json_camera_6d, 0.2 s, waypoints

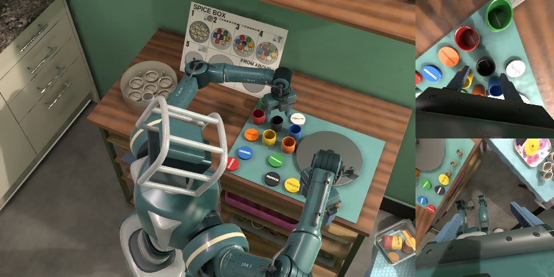R 298 183 1349, 4 58 81, 43 72 -54, 110. L 265 -88 1843, 4 58 81, 95 -28 15, 68. Base. Camera 2348, -4 -58 -81
{"right": {"position": [0.298, 0.183, 1.349], "rotation": [0.901, -0.373, 0.219, 0.431, 0.724, -0.539], "gripper": 0.110}, "left": {"position": [0.265, -0.088, 1.843], "rotation": [-0.316, -0.766, 0.560, 0.948, -0.279, 0.154], "gripper": 0.068}, "base": [0.000, 0.000, 0.000]}

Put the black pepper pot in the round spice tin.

{"right": {"position": [0.298, 0.183, 1.348], "rotation": [0.901, -0.373, 0.219, 0.431, 0.724, -0.539], "gripper": 0.110}, "left": {"position": [0.268, -0.083, 1.851], "rotation": [-0.316, -0.766, 0.561, 0.948, -0.279, 0.153], "gripper": 0.065}, "base": [0.000, 0.000, 0.000]}
